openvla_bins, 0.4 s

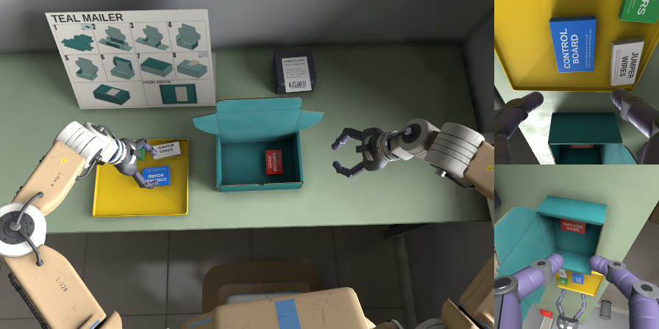R 216 -22 933, -48 10 87, 4 100 -9, 25, tips 0 -21 146, 0 21 147. L -255 8 1059, 37 24 90, -10 -95 29, 70, tips 0 44 146, 0 -43 147. Base. Camera 1930, 0 -30 -96

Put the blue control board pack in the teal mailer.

127 128 128 128 128 128 52 128 128 128 128 128 128 99 134 135 130 141 124 146 128 128 128 128 128 128 128 128 128
